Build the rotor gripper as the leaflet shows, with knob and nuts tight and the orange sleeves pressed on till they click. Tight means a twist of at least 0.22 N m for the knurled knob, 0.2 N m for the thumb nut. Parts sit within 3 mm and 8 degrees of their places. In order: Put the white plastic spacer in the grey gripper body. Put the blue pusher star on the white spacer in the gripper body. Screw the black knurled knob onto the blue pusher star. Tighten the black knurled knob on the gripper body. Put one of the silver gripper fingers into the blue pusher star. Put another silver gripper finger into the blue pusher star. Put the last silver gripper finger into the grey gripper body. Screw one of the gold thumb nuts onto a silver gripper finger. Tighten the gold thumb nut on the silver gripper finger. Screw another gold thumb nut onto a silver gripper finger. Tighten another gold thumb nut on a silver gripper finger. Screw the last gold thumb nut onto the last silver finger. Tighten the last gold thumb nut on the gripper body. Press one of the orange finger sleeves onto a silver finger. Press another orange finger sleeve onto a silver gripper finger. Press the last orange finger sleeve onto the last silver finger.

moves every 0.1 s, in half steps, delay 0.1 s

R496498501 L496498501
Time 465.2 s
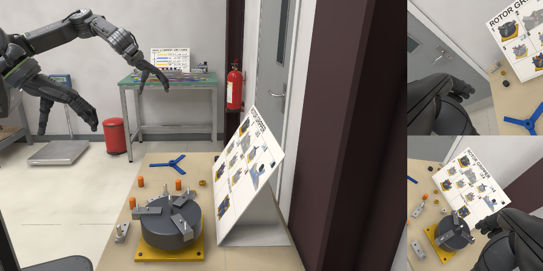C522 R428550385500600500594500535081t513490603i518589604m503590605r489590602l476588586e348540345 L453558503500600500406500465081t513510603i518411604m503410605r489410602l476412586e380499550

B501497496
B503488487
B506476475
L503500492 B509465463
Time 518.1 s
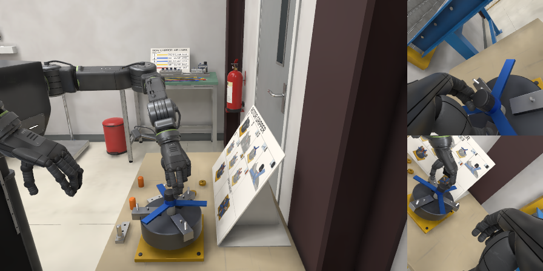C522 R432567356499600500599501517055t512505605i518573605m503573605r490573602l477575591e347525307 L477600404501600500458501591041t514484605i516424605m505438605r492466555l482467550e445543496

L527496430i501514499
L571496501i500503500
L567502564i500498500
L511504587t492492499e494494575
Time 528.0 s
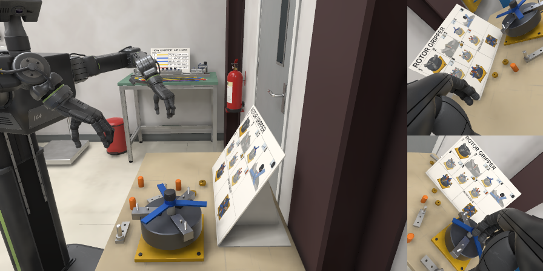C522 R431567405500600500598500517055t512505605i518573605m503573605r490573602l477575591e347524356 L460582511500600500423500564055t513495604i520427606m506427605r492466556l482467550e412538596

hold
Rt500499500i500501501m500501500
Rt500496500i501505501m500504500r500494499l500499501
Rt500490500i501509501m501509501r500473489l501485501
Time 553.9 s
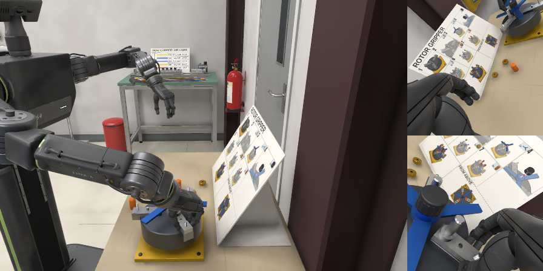C522 R488610382496600507586499552021t513520605i520553606m506553605r492536547l482535543e400552381 L460582511500600500423500564055t513495604i520427606m506427605r492466556l482467550e412537596

R496474501t500496500i500507500m500507500r500500501l500500501
R494454503497502497500t500490499i499512500m500511500r500498503l500499503e489468483
R484434507496506499500t500486500i499515500m500515500r500499505e474448467
R470422512494512497500i500513500m500513500r500499503l501498503
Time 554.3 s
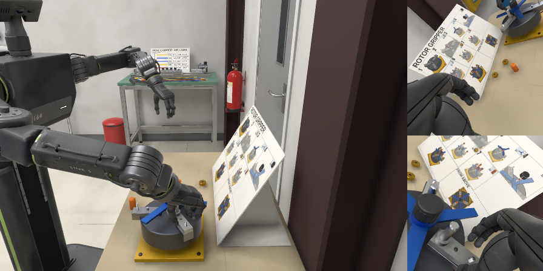C522 R488606382497600507586499551032t513515605i520560606m506560605r492535548l481534544e399550380 L460582511500600500423500564055t513495604i520427606m506427605r492466556l482467550e412537596

R440428521494516497500t499495500r500500502l501499503
R413442534496518499500r500500502l501499502
R394456543496518499500e402440439
R386466549497518500500r500500502l500500502e402446450
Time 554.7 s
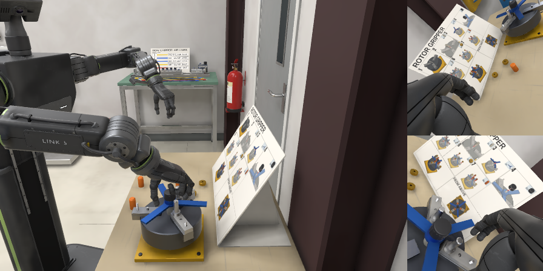C522 R477593386499600502591500542055t512506604i520573606m506573605r492534553l482533548e386538368 L460582511500600500423500564055t513495604i520427606m506427605r492466556l482467550e412537596

R384472550499518499500r500500502e406454460
R386474549500518500500m499500500
R387474547499518501500r500500501
R387476547500518503500
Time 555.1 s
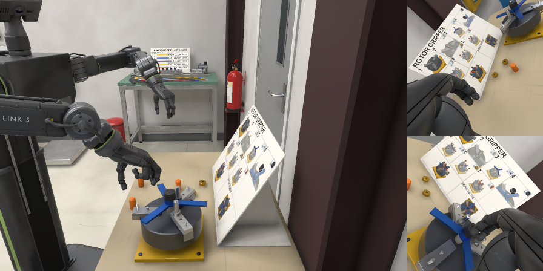C522 R457588395501600500595499532055t512505604i520573606m505573605r492534555l482533550e369529360 L460582511500600500423500564055t513495604i520427606m506427605r492466556l482467550e412537596

R390476544500516503500
R396478542501516501500
R413480536501514501500
R433484528501510501500
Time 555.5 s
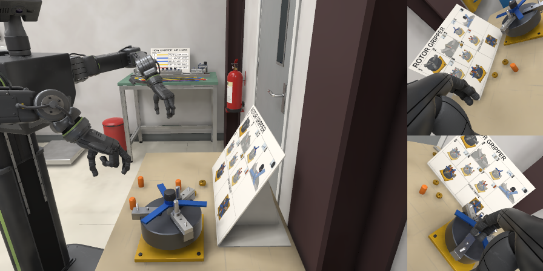C522 R438584403501600500598499521055t512505604i520573606m505573605r492534555l482533550e354530356 L459582511500600500423500564055t513495604i520427606m506427605r492466556l482467550e412537596

R460490516
R481496507499502501500
hold
hold
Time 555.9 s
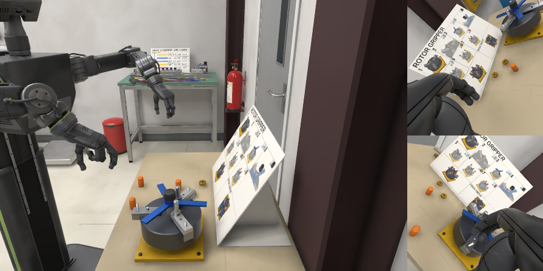C522 R431583405501600500598499518055t512505604i520573606m505573605r492534555l482533550e348532355 L460582511500600500423500564055t513495604i520427606m506427605r492466556l482467550e412537596

hold
hold
B502499506
B505497516
B508495527
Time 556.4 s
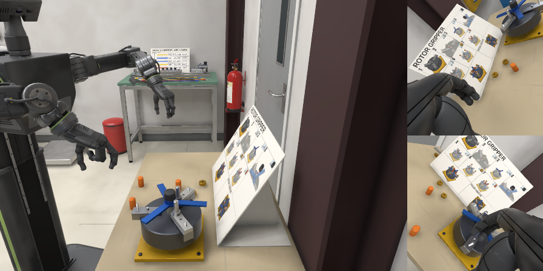C522 R432583405500600500598500518055t512505604i520573606m505573605r492534555l482533550e350532355 L459582511500600500423500564055t513495604i520427606m506427605r492466556l482467550e412537596

B511493538
B514492548
B516490556
B518489564
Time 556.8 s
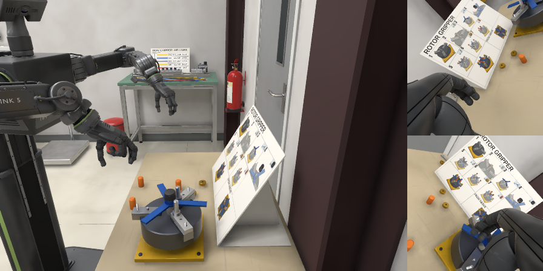C522 R442583411500600500596500527055t512505604i520573606m505573605r492534555l482533550e368532353 L460582519500600500418500557055t513495604i520427606m506427605r492466556l482467550e403537600

B520488570
B522487574
B523487576
B523487577
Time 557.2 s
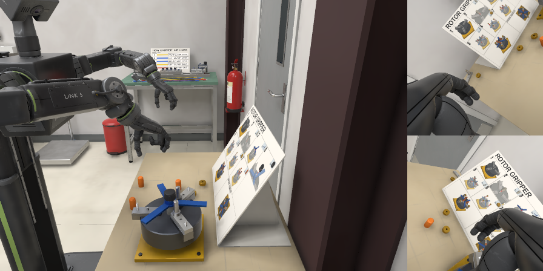C522 R465583429500600500587500549055t512505604i520573606m505573605r492534555l482533550e402532355 L457582539500600500407500536055t513495604i520427606m506427605r492466556l482467550e386537604

B523487577
B522488574
R497498500 B520489569
B518489564
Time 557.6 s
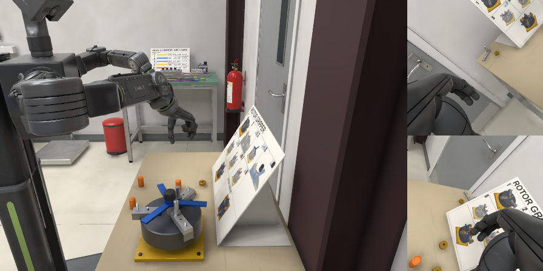C522 R483583453500600500574500568055t512505604i520573606m505573605r492534555l482533550e440532366 L451582557500600500401500514055t513495604i520427606m506427605r492466556l482467550e366537604

B517490557
B514491548
B511493538
B508495527
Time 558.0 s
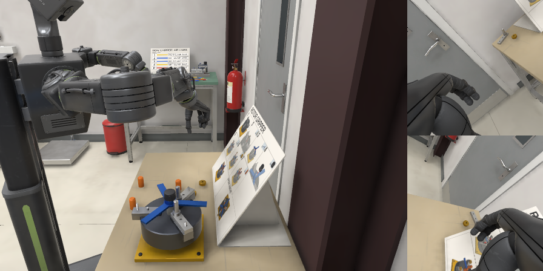C522 R492583471500600500562500578055t512505604i520573606m505573605r492534555l482533550e465532380 L443582569500600500400500498055t513495604i520427606m506427605r492466556l482467550e351537601

B505497516
hold
hold
hold
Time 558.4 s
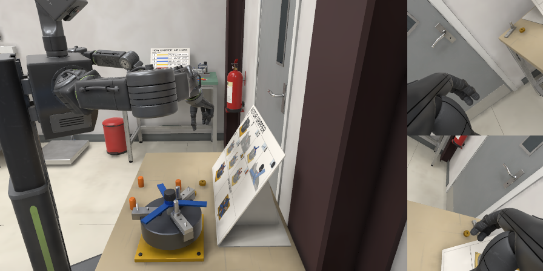C522 R496583479500600500556500583055t512505604i520573606m505573605r492534555l482533550e473532385 L440582574500600500400500490055t513495604i520427606m506427605r492466556l482467550e346537600

hold
hold
R514500523500506500500t500499500m500501500
R532500547500514500500
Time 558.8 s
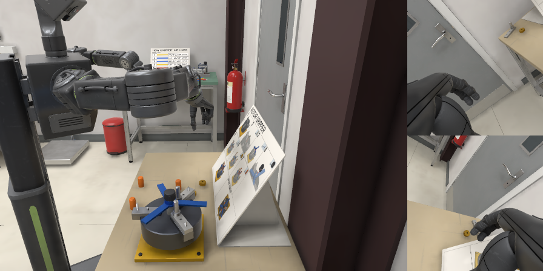C522 R496583479500600500556500583055t512505604i520573606m505573605r492534555l482533550e473532385 L440582574500600500400500491055t513495604i520427606m506427605r492466556l482467550e346537600

R549504572500524500500
R563512586500528500500
R570524591501532499500e552478611
R575534586501532499500
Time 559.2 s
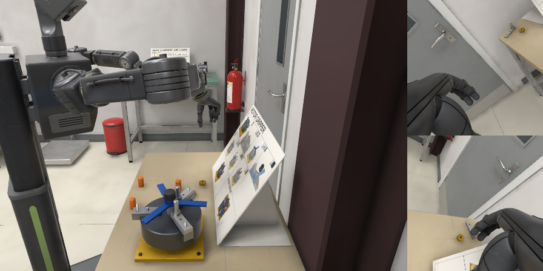C522 R504584490499600500566501575056t512505604i520573606m505574605r492534555l482533550e481527398 L440582574500600500400500491055t513495604i520427606m506427605r492466556l482467550e346537600

R576546576501532499500
R578554569501532496500
R578564564501532496500
R578570558501532496500e519534601
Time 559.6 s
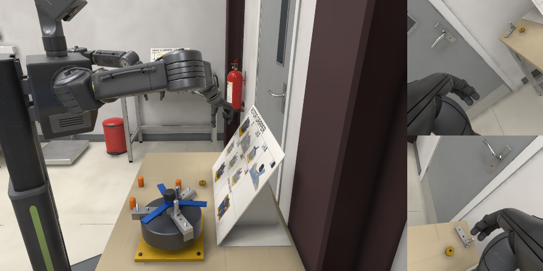C522 R516590503499600499577501563056t512505604i520573606m505574605r492534555l482533550e488527417 L440582574500600500400500491055t513495604i520427606m506427605r492466556l482467550e346537600

R578576552501532499500
R577578548501532499500
R574578545501530499500
R570572544501528496500
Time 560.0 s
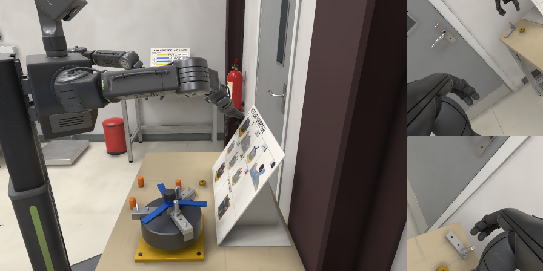C522 R532605515499600499589502545056t512505604i520573606m505574605r492534555l482533550e491535435 L440582574500600500400500491055t513495604i520427606m506427605r492466556l482467550e346537600

R559560535501524496500
R545546526501518496500
R527526513501512496500
hold
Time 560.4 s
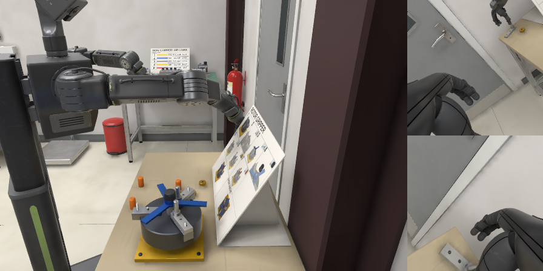C522 R542615521499600500595501532056t512505604i520573606m505574605r492534555l482533550e489545450 L440582574500600500400500491055t513495604i520427606m506427605r492466556l482467550e346537600

hold
hold
R499500499500500500500
hold
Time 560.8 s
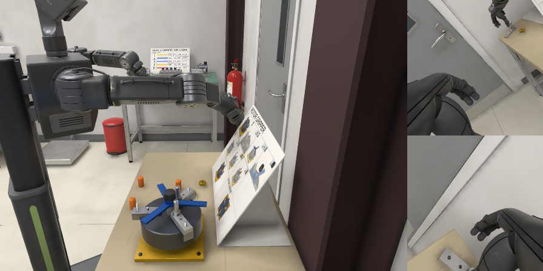C522 R544617523500600500596500529056t512505604i520573606m505574605r492534555l482533550e489547452 L440582574500600500400500491055t513495604i520427606m506427605r492466556l482467550e346537600

hold
R500508500t500503500i500499500m500497500
R503518503t500505500i500496500m500495500
R503532503t500505500
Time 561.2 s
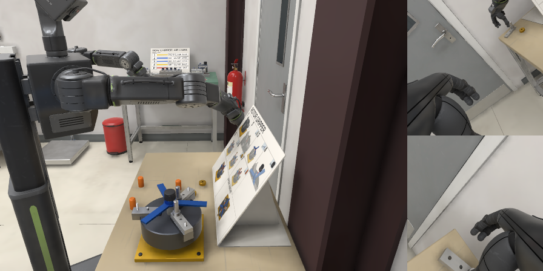C522 R544618523500600500596500529055t512505604i520573606m505573605r492534555l482533550e489547453 L440582574500600500400500491055t513495604i520427606m506427605r492466556l482467550e346537600

R503544503t500505500i500496500m500495500e490528527
R501550501t500505500i500496500m500495500
R500552500i500496500m500495500
R499542499t500504500i500495500m500495500
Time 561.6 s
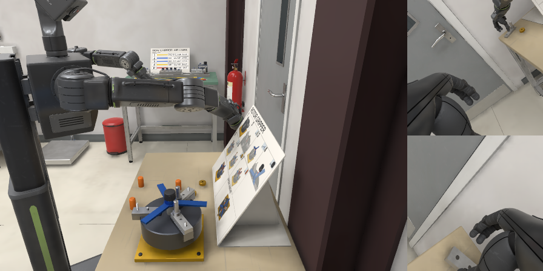C522 R545625524500600500596500529043t512511604i520568606m505567605r492534555l482533550e487551456 L440582574500600500400500491055t513495604i520427606m506427605r492466556l482467550e346537600

R497532497t500504500i500495500m500495500
R497518497t500504500i500494500m500495500
Rt500504500i500494500m500495500
Rt500504500i500494500m500495500
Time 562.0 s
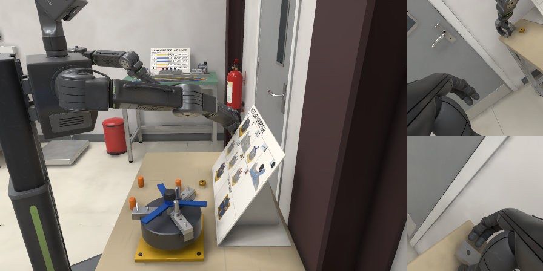C522 R545632524500600500596500529032t512516604i520562606m505560605r492534555l482533550e486556458 L440582574500600500400500491055t513495604i520427606m506427605r492466556l482467550e346537600

Rt500504500i500493500m500495500
Rt500504500i500493500m500495500
Rt500504500i500493500m500495500
Rt500502500m500495500
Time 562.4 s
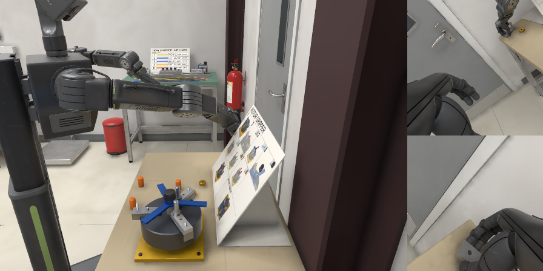C522 R545632524500600500596500529022t513520604i520555606m505555605r492534555l482533550e486556459 L440582574500600500400500491055t513495604i520427606m506427605r492466556l482467550e346537600

Rt500505499i499496499m500498499
Rt501516496i498493497m500495497r500500498l500500498
Rt503525491i498489495m500491495
Rt503526490i498487495m500490495r500500498l501500498
R499494499t503526491i498486495m499488495r500500498l501501498
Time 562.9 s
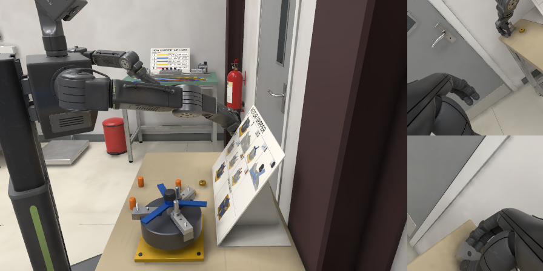C522 R545632524500600500596500529017t512522605i520551606m505552605r492534554l482533549e486556459 L440582574500600500400500491055t513495604i520427606m506427605r492466556l482467550e346537600

R499478499500498500500m499488495r500500498
R497456497500492500500r500500498l500500498
R483434491500480500500r500500498l500500498
R468422484500468500500e524438438
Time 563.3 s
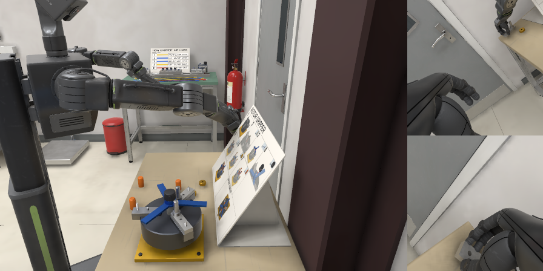C522 R545630524500600500596500529016t512522604i521551606m505552605r492534552l483534547e487554457 L440582574500600500400500491055t513495604i520427606m506427605r492466556l482467550e346537600

R451416478501460501500r500500498l500500498e523432423
R440414475501456501500e516432421
R434414475500454503500
R433416473499454501500t504526490r500501498l500501499
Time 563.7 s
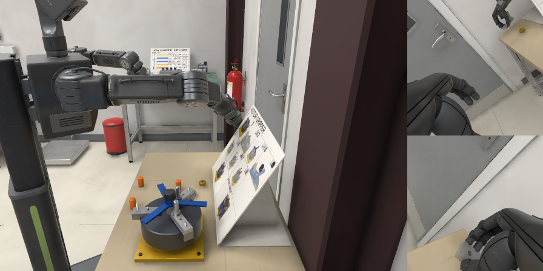C522 R538615522501600500587499550016t512523604i521551606m505552605r492534549l482533544e491543444 L440582574500600500400500491055t513495604i520427606m506427605r492466556l482467550e346537600

R431418472499454501500
R430420470499454501500
R430424467500454503500
R430428465500454503500r499501499l500501500
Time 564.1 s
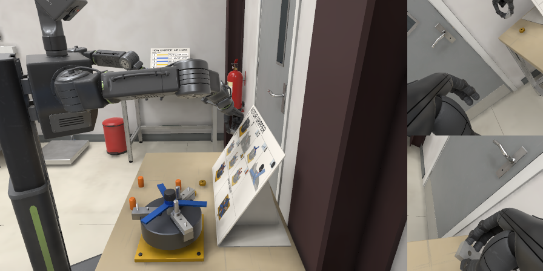C522 R528602518501600500572499569016t512523604i521551606m505552605r492535547l482534543e491533430 L440582574500600500400500491055t513495604i520427606m506427605r492466556l482467550e346537600

R430436462500454503500e486470436
R429444458499454501500
R429454452499454501500
R430466448499456501500
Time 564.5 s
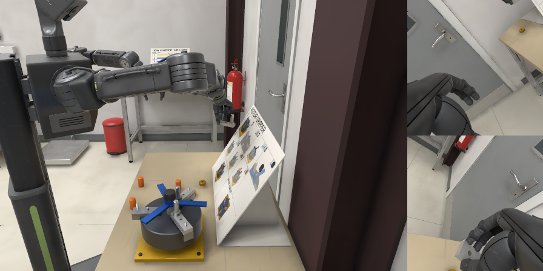C522 R514589511501600500547500588016t512523604i521551606m505552605r491536547l482535543e488528418 L440582574500600500400500491055t513495604i520427606m506427605r492466556l482467550e346537600

R440480449500462503500
R453490457500472503500
R471496473500482503500
hold
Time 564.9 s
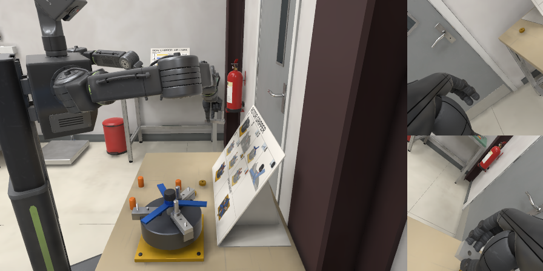C522 R503585502500600500525500597016t512523604i521551606m505552605r491536547l482535543e485529407 L440582574500600500400500491055t513495604i520427606m506427605r492466556l482467550e346537600

hold
R499500499500500500500
hold
R497498497
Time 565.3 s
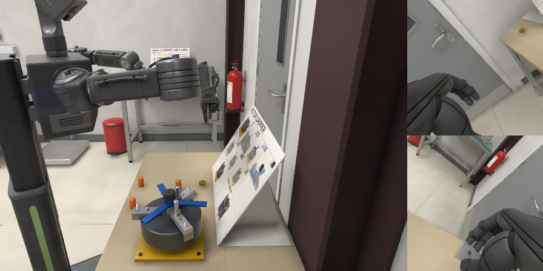C522 R502585501500600500522500598016t512523604i521551606m505552605r491536547l482535543e485529405 L440582574500600500400500491055t513495604i520427606m506427605r492466556l482467550e346537600

Rt505525490i496485494r500501500
B498497493
B495492479
B490486464
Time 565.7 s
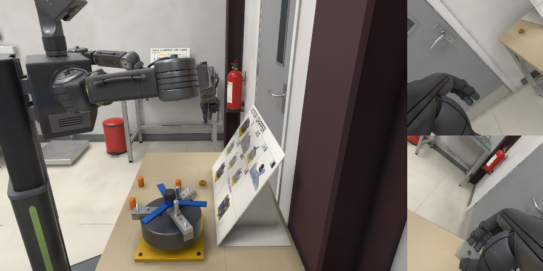C522 R502585498500600500523500597016t514523604i519552606m505551605r491536547l482535543e484529404 L441583572500600500400500492055t513495604i520427606m506427605r492466556l482467550e347537599

B487481452
Rt502525491 B484477442
B481474434
B480473429
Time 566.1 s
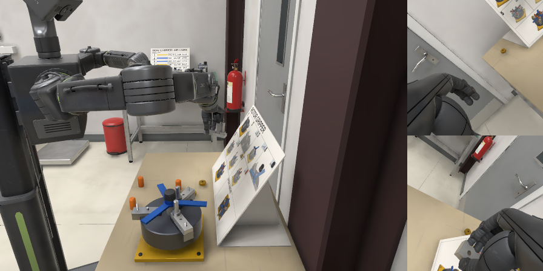C522 R504585466500600500538500592016t515522604i519552606m505551605r491536547l482535543e473529379 L455582549500600500400500508055t513495604i520427606m506427605r492466556l482467550e364537592

Rt501525491 B480473428
B480473430
B481475435
B484478443
